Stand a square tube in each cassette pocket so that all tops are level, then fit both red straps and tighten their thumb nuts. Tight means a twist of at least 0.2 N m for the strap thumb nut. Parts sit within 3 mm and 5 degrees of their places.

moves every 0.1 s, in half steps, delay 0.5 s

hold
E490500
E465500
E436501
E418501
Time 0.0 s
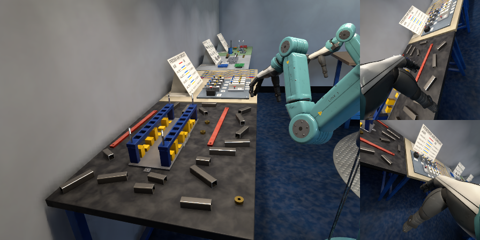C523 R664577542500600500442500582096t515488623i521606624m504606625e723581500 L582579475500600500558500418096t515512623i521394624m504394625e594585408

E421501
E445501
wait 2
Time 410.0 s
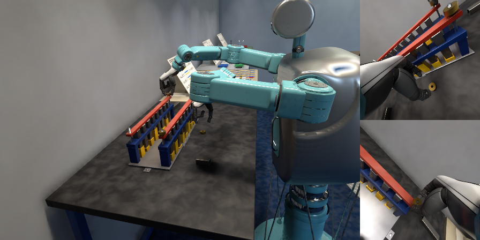C523 R477587542500600500402501519010t515530625i516564625m507545563e568547565 L517609495500600500600500504028t515483624i515424626m507457574e516551428

Rt500499500i500501500 L498546501t500495500i500504500m500500501e499548503
Rt500499500i500501500 L498554501t500496500i500504499m499500500e500560500
Rt500498500i500502500 L498550501t500500501i500501500m500500501e503552501
Rt500498500i500503500 L498540501t500497500i500504500e502544499
Rt500491500i500508500m500499504 L500522500t500496500e502526499
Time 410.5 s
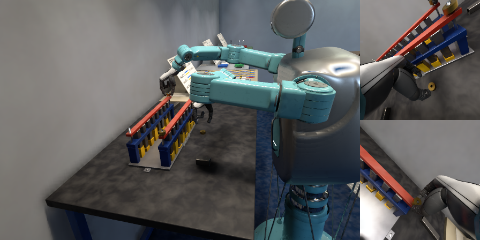C523 R477587542500600500402500519011t515529625i516564625m507545563e568547565 L517611495500600500600500504026t515482624i515425626m507457574e516552428

Rt500490500i500509500m500498507 Lt500495500i500504500
Rm499499508 Lt500496500i500504500
Rt500497500m499500506 Lt500496500i500504500
Rm500500505 Lt500496500i500504500
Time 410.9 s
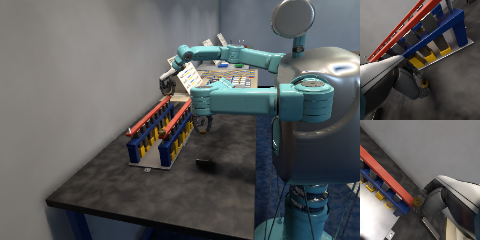C523 R477587542500600500402500519014t515527625i516566626m507545563e568547565 L517620495500600500600500504020t515478624i515430625m506457574e516562428

Rm500500503 Lt500497499i500503499
Lt500491497i501509497m500500498
Lt501484495i502515495m500500497
Lt501482495i502517495m500500497
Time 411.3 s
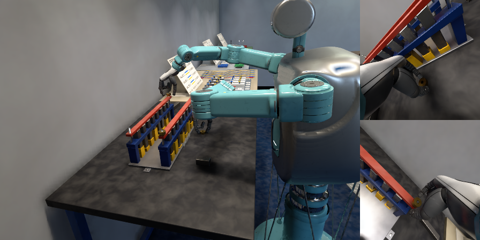C523 R477587542500600500402500519027t515517625i516576626m506543570e568547565 L517623495500600500600500504013t516473624i515434625m507457574e516566428

R500500500500494500500 L500486500i503517495m500500497
R500500500500484500500 L500460500m500500497
R500500500501480502500 L500430500500498500500m500500497
R500498500501482502500 L498406501500492500500t502483495m500500497e499438503
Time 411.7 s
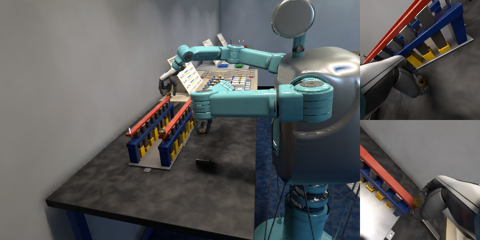C523 R477587542500600500402500519028t515517625i516576626m506543574e568547565 L517623495500600500600500504010t515472624i515436625m507457573e516566428

R499500498500486500500 L492394496498488501500e506406505
L486392490498486501500m500500497e511386496
L472398477500484500500e512386477
R500500500 L455410464500482500500m500500497e511394461
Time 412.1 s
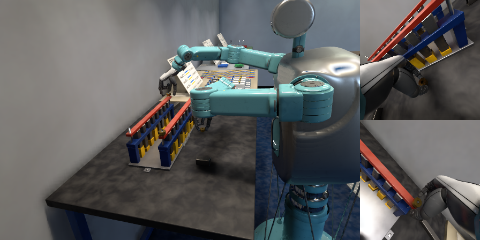C523 R477587542500600500401500512028t515517625i516576626m506544574e569548565 L517618495500600500600500504010t515471624i516436625m507456569e516564428

L436430451500482500500e508418451
L425450442500484500500e496452442
L417472436500484500500m500499499
L410484434500484500500
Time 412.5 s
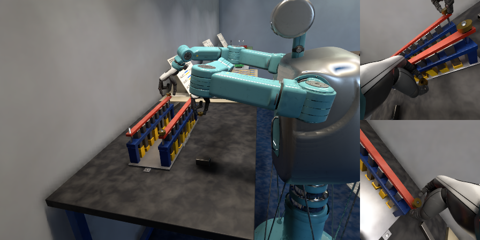C523 R477587542500600500400500505028t515517625i516576626m506544574e569548566 L515596493500600500599500512010t515471624i516437625m507456566e517546428

L412492433500484500500
L414494433500484500500
L412494433498482501500
L411494432498482501500
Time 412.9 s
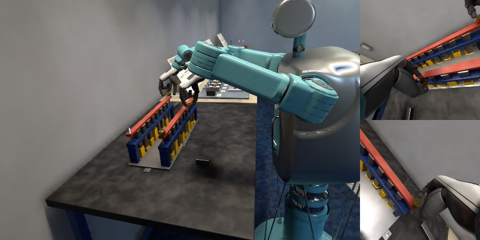C523 R477587542500600500400500505028t515517625i516576626m506544574e569548566 L501583483500600500597500524010t515471624i516437625m507456564e518529418

L412496433500484500500
L411496432501484502500
L412496433501484502500
L414496433500484500500
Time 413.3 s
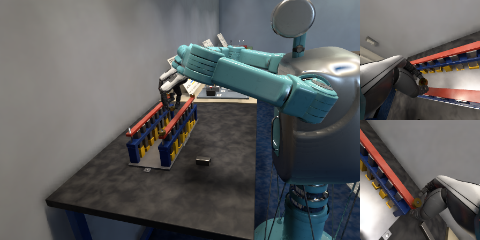C523 R477587542500600500400500505028t515517625i516576626m506544574e569548566 L483581469500600500593500536010t515471624i516437625m507455563e514530406

L422500439498486501500
L436504451499488503500
L456506466501490502500
L470508478501494502500t503483495
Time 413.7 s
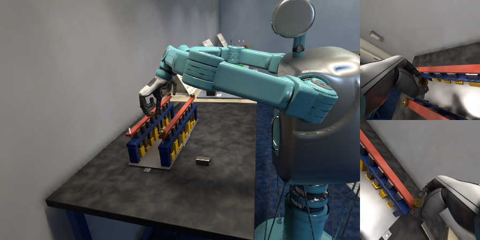C523 R477587542500600500400500505028t515517625i516576626m506544574e569548566 L464580454500600500588500547010t515471624i516437625m507455563e513532398

L483508486
L492506494
L497502499
hold
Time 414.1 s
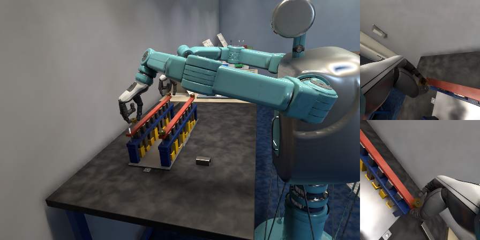C523 R477587542500600500400500505028t515517625i516576626m506544574e569548566 L449580443501600500583500555010t515471624i516437625m507455563e512534396

hold
L500502500
L499506503
L499510503498498501500
